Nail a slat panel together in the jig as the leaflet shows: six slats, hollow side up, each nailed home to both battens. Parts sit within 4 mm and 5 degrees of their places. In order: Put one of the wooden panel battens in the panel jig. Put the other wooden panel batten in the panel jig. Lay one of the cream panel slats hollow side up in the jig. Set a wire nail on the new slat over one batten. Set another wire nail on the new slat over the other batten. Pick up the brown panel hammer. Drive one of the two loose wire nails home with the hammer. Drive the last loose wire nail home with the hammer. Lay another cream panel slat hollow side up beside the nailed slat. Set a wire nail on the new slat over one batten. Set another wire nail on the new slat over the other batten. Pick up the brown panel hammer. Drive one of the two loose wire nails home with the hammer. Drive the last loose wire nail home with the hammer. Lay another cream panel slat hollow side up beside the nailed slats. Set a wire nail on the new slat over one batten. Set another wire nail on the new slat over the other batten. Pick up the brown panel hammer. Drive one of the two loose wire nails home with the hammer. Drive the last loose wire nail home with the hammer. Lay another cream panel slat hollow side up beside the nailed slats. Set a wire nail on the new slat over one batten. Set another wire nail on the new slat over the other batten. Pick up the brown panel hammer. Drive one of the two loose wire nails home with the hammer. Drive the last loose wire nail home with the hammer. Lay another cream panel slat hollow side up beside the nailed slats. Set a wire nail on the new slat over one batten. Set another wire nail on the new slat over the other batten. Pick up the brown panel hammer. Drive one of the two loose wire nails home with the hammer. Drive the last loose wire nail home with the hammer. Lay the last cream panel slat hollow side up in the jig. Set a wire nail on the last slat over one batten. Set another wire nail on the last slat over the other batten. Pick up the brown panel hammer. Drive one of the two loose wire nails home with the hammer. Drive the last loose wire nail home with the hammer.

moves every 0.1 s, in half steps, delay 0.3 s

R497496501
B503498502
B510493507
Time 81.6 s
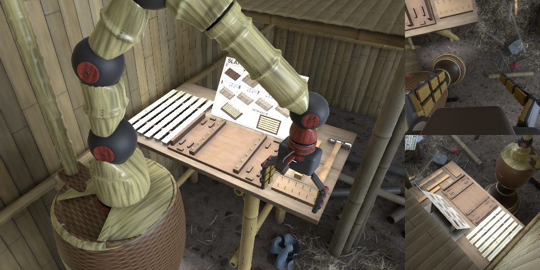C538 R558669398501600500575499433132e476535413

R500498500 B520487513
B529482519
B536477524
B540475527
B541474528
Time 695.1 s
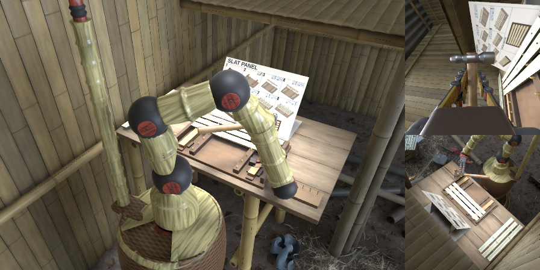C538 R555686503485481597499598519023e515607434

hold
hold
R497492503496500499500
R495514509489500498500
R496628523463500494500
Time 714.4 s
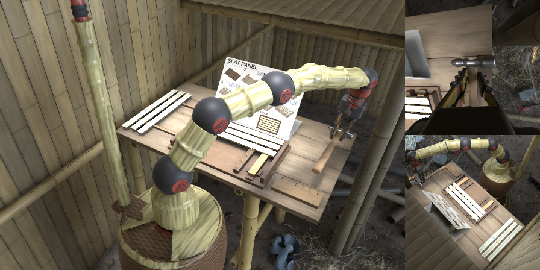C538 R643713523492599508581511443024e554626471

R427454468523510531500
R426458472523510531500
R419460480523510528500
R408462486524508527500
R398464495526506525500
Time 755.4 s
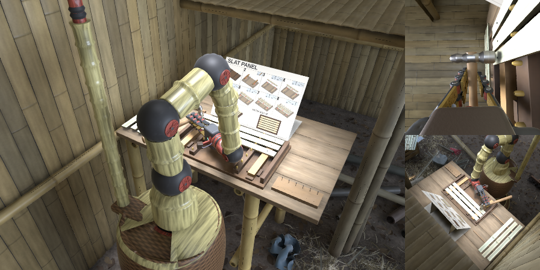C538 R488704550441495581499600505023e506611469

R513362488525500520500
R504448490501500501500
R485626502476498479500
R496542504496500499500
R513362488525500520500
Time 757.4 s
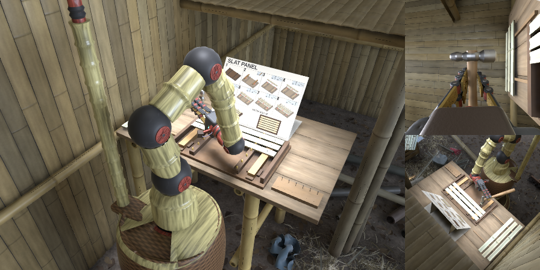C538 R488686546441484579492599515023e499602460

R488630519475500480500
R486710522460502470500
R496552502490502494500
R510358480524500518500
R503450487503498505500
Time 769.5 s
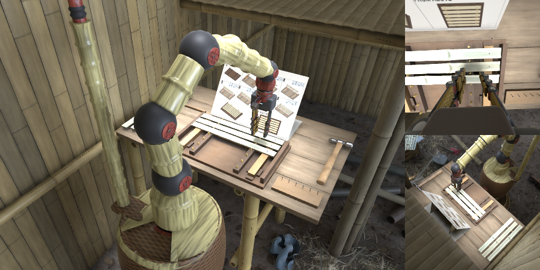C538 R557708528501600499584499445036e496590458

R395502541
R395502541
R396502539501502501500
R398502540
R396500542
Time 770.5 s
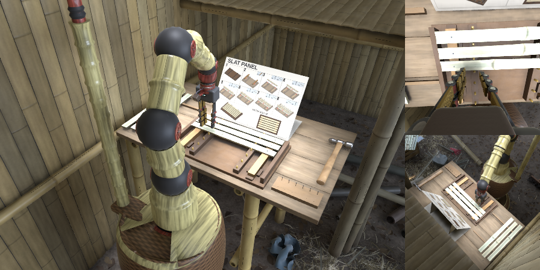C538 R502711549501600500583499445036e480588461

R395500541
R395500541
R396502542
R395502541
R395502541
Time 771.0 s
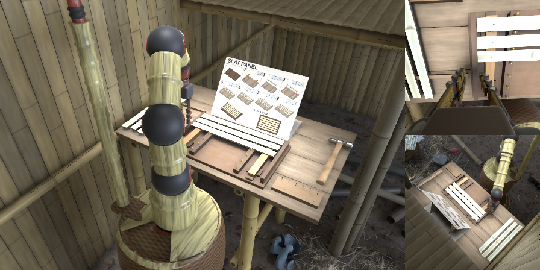C538 R474712560501600500583499445036e473590469

R395500541
R402500539
R421500532
R445500520
R472498510
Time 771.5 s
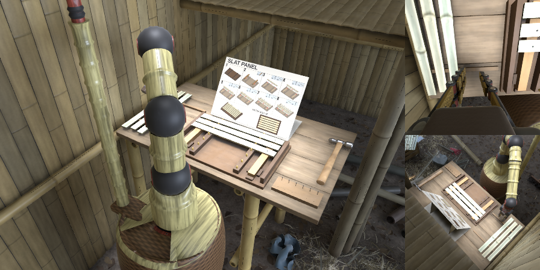C538 R450713570501600500583499445036e464594480

hold
R500496497500500500500
R500496497500500500500
hold
hold
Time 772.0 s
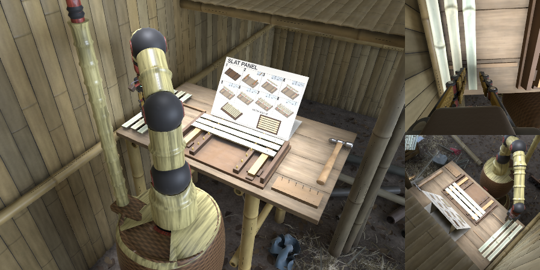C538 R434714576500600500583500445036e459597485

hold
R509498511
R519502527
R531508546
R542514561
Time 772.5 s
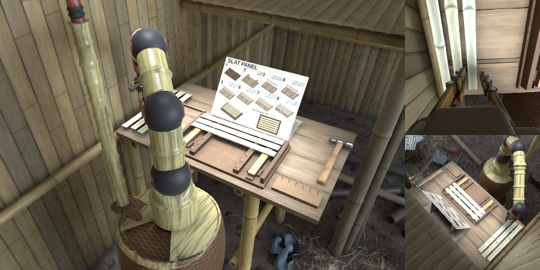C538 R434714576500600500583500445036e459597485

R548516572
R548516572
R542518564
R536520553
R526522537
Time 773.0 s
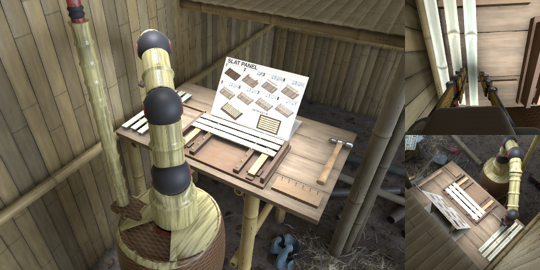C538 R443717589500600499583500445036e461603496

R518518522
R509508508
R504500501
hold
hold
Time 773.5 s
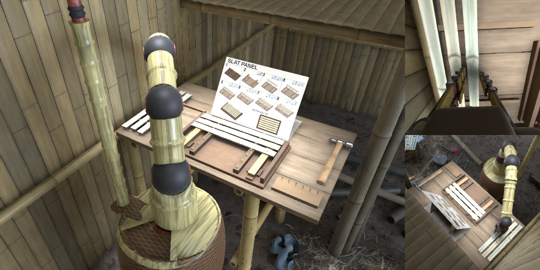C538 R451724603500600499583500445036e464611507

hold
R500496497
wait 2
R501502496
R501510496
R501514496
R503512497
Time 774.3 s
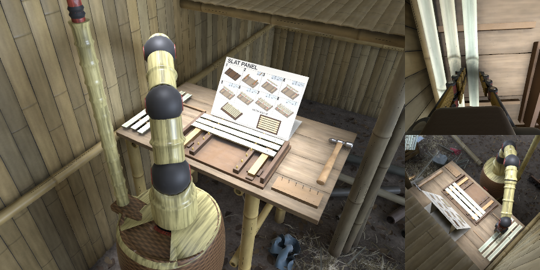C538 R452724603500600500583500445036e464611507

hold
hold
R500496497500500500464
Re500530497
hold
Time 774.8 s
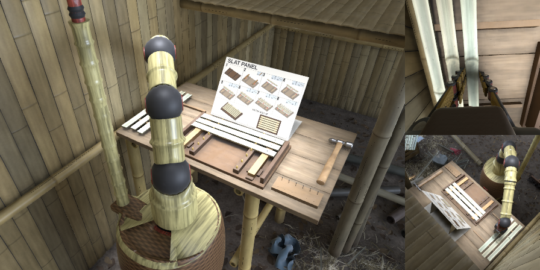C538 R452727603500600500583500445036e464612508

hold
hold
hold
hold
hold
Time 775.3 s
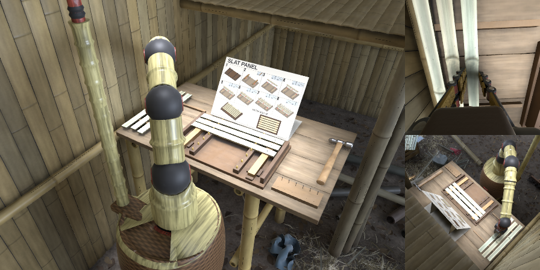C538 R452727603500600500583500445032e464614507

hold
hold
R498476496
R495456490
R482442466501502501500
R469446435500506500500
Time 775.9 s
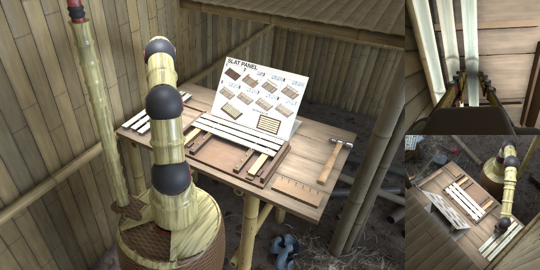C538 R452727603500600500583500445031e464614507

R458448415500508500500
R459452408499508499500
R484462409497516500500
R516472418497524500500
R551482430496532502500
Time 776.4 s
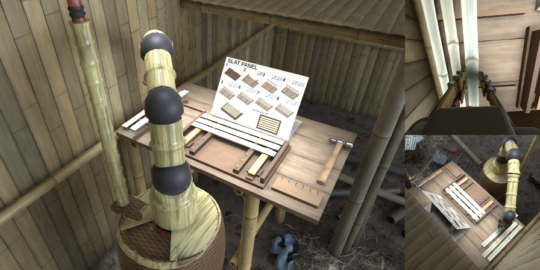C538 R446715592500600501581501442031e463603495

R573490439497536500500
R586496445497540500500
R589498445499540499500
R590496446499540499500
R590496446500538497500
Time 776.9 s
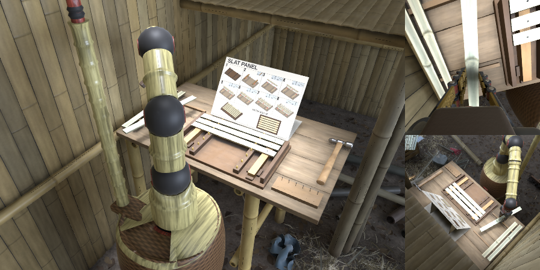C538 R450709573500600500568500427031e467594478

R590496446500538497500
R589498445499538499500
R587496446499540499500
R583496448499540499500
R579496450500538497500
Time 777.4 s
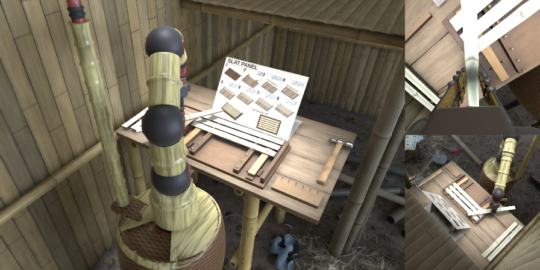C538 R473710560499600500539501408031e474589466

R575498451498538496500
R574498453497538497500
R574496453499538499500
R574496453499540499500
R572496452500540497500
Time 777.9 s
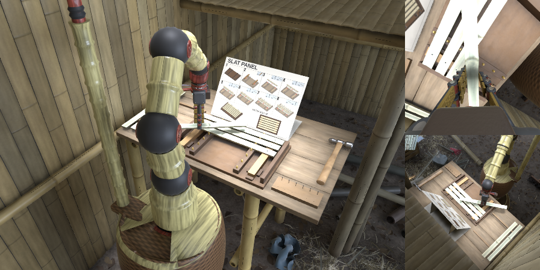C538 R497710545499600501500501400031e478587456

R569498455500538497500
R565500456499538499500
R556508464499536499500
R545516473499532499500
R527526484500520497500
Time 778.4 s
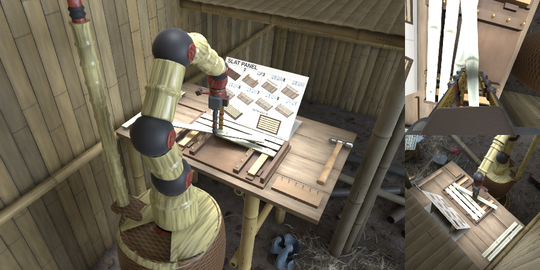C538 R515710533499600501465500406031e481586451

R512528492500508497500
R504518496
hold
hold
hold
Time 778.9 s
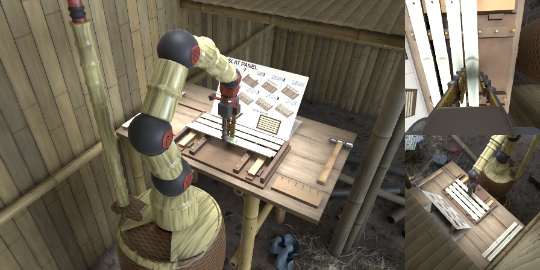C538 R525715528500600500445500416031e484587452

hold
hold
hold
R500504497
R500512497
R500516497
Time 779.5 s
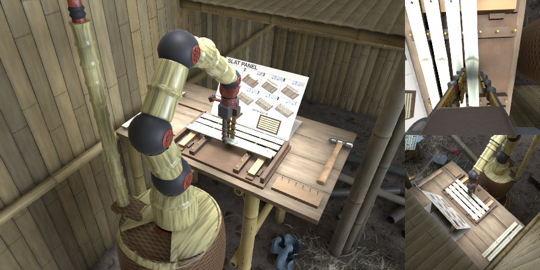C538 R525716528500600500445500416031e484587452

R500512497
R499506499
hold
Re497532495
hold
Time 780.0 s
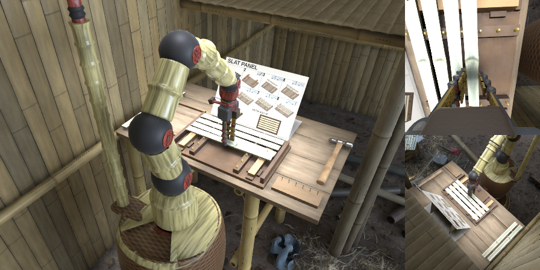C538 R525719528501600500445501417031e484588453

hold
Re500518500
Re501514501
hold
hold
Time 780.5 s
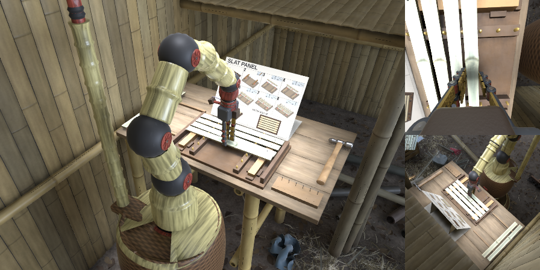C538 R525719528501600500445501417031e484590452

R499504499500500503514
R499504499500500503506
hold
R499502499
hold
hold
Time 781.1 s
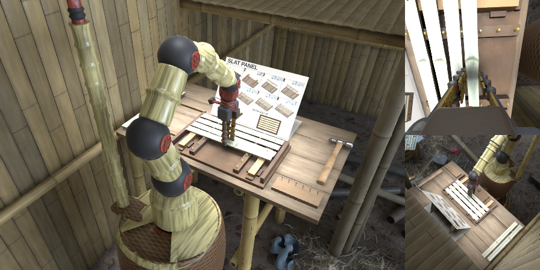C538 R525719528501600500445500417032e484591452

R497502497
hold
hold
hold
R502482494
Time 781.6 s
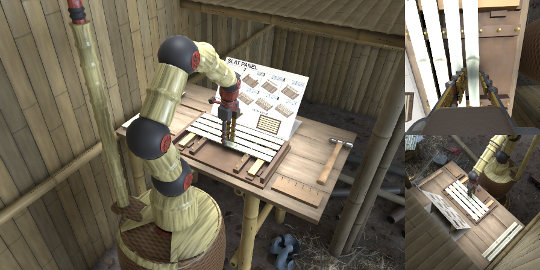C538 R525719528500600500445500417037e484591452

R508464488500496500474
R522460482503484500500
R532472472506472500500
R542488465507464501500
R547494462507462498500
R549498460507462498500
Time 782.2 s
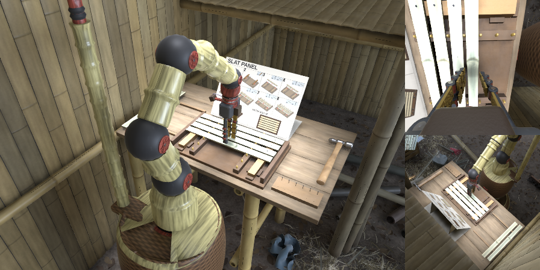C538 R527714526501600501449501414038e482589448

R549498460507462498500
R550498459507462498500
R550498459505462497500
R549498460507460495500
R549498460508460497500
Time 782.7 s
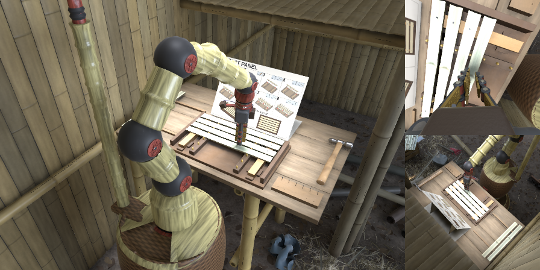C538 R539712517499600508480507402011e482589443

R549498460507462498500
R550498461507462498500
R550498461507462498500
R549498460507462498500
R549498460507462495500
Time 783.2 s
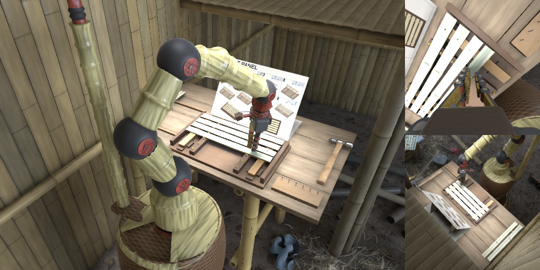C538 R552713506497599514516514402012e484589442

R547498459507462495500
R546498460507462498500
R547498462507460498500
R550498461505460497500
R549498460507462495500
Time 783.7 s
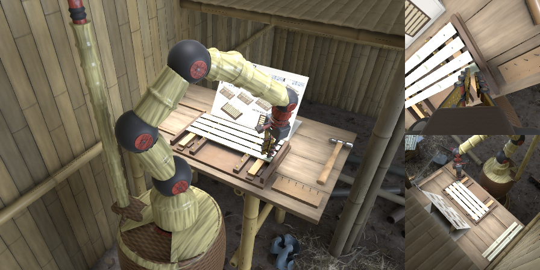C538 R564713497494598518545519413012e491590442

R540502461507464498500
R532506461507466498500
R514524459504478498500
R495540458501490499500
R484542464
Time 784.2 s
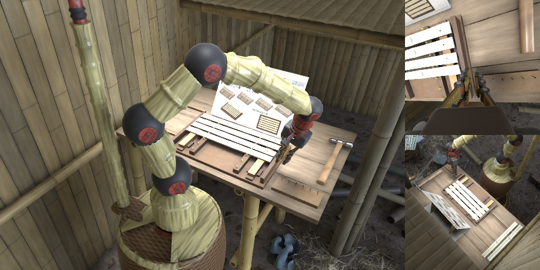C538 R577713487488597522573524436012e502593442

R486532477
R492524491
R496520499
R497510500
hold
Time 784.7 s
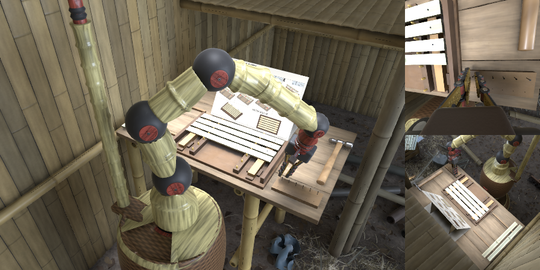C538 R579722477485596522581525447012e506596441

hold
hold
Re490512499
hold
hold
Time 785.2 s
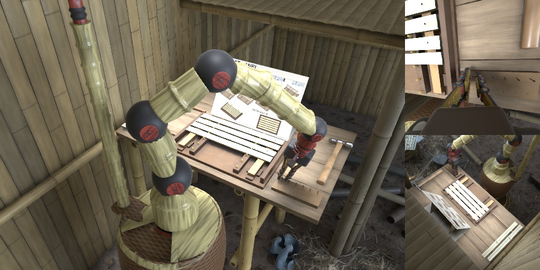C538 R579725476485596522581525447012e507596441

hold
hold
hold
R496498502
hold
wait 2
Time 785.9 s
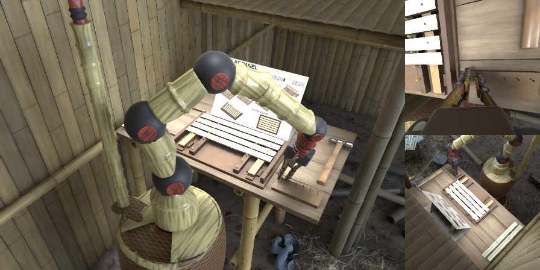C538 R579725476485596522581525447012e506597441

R495496503
R492496506
hold
R497496500
Re494506500
hold
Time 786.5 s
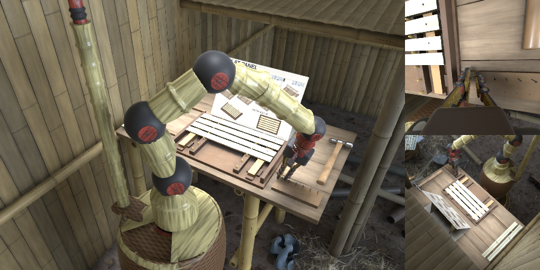C538 R578725478485596522581525447012e506597441

R497496500
hold
hold
hold
R500498497
